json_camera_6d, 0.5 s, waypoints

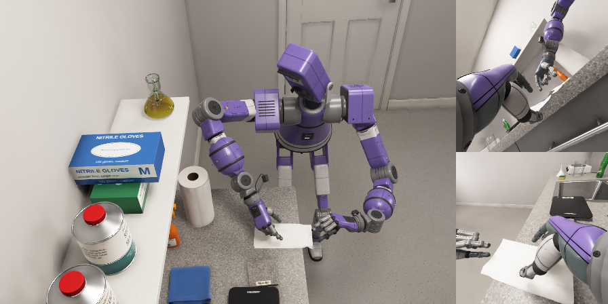R 190 284 1569, 67 55 49, -3 69 -73, 44, tips 15 6 125, 15 87 126, 6 44 74, -10 40 66. L 340 305 1585, -80 59 11, 54 63 57, 32, tips 15 -14 125, 15 -79 125, 7 -44 74, -10 -40 66. Camera 1342, -7 -73 -68
{"right": {"position": [0.190, 0.284, 1.569], "rotation": [0.741, -0.472, -0.478, -0.031, 0.687, -0.726], "gripper": 0.044, "thumb": [0.015, 0.006, 0.125], "index": [0.015, 0.087, 0.126], "middle": [0.006, 0.044, 0.074], "ring": [-0.010, 0.040, 0.066]}, "left": {"position": [0.340, 0.305, 1.585], "rotation": [-0.265, -0.511, 0.817, 0.538, 0.625, 0.566], "gripper": 0.032, "thumb": [0.015, -0.014, 0.125], "index": [0.015, -0.079, 0.125], "middle": [0.007, -0.044, 0.074], "ring": [-0.010, -0.040, 0.066]}}

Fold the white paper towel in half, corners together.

{"right": {"position": [0.193, 0.301, 1.591], "rotation": [0.740, -0.455, -0.495, -0.061, 0.688, -0.724], "gripper": 0.044, "thumb": [0.015, 0.007, 0.125], "index": [0.015, 0.087, 0.126], "middle": [0.006, 0.043, 0.074], "ring": [-0.010, 0.040, 0.066]}, "left": {"position": [0.319, 0.312, 1.594], "rotation": [-0.236, -0.519, 0.821, 0.537, 0.634, 0.556], "gripper": 0.032, "thumb": [0.015, -0.015, 0.124], "index": [0.015, -0.079, 0.125], "middle": [0.007, -0.044, 0.074], "ring": [-0.010, -0.041, 0.067]}}
